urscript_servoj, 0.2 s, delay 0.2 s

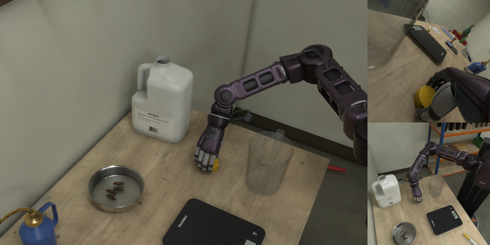R joints 72 100 -96 95 131 -51 -77, 330 -442 18, 0 0 -100, 64 76 0, 50, tips 13 8 105, 18 70 105, 3 70 105, -10 71 102, -23 68 91. Torso joints 686. Camera 730 388 934, -26 -72 -64, -95 30 6
servoj([1.2633, 1.7525, -1.6808, 1.6642, 2.2812, -0.8837, -1.3418])
rq_move(98)
set_thumb([0.013, 0.008, 0.105])
set_index([0.018, 0.070, 0.105])
set_middle([0.003, 0.070, 0.105])
set_ring([-0.010, 0.071, 0.102])
set_little([-0.023, 0.068, 0.091])
set_torso([0.686])

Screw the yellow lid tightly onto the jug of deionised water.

servoj([1.2629, 1.7533, -1.6820, 1.6651, 2.2818, -0.8825, -1.3432])
rq_move(135)
set_thumb([0.013, 0.012, 0.105])
set_index([0.018, 0.062, 0.105])
set_middle([0.003, 0.065, 0.105])
set_ring([-0.010, 0.063, 0.102])
set_little([-0.023, 0.059, 0.092])
